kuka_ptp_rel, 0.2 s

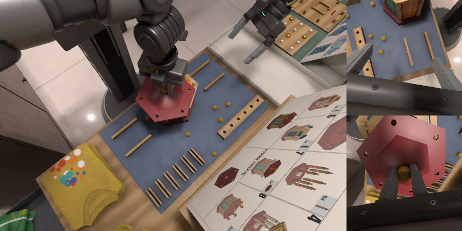R joints 117 4 -105 107 -70 22 74, 448 -29 235, 0 -1 -100, 87 50 0, 23. L joints 108 51 -107 102 -62 37 31, 494 251 229, -16 -54 -83, -88 45 -13, 110. Torso joints 726. Base. Camera 666 -185 703, -28 23 -93, 67 74 -1

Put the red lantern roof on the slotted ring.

R: PTP_REL {A1 -0.17, A2 -3.22, A3 1.44, A4 -0.94, A5 -0.18, A6 0.20, A7 2.64}
R: GRIP(1.4)
L: PTP_REL {A1 -0.03, A2 -0.08, A3 -0.02, A4 -0.11, A5 0.00, A6 0.02, A7 -0.03}
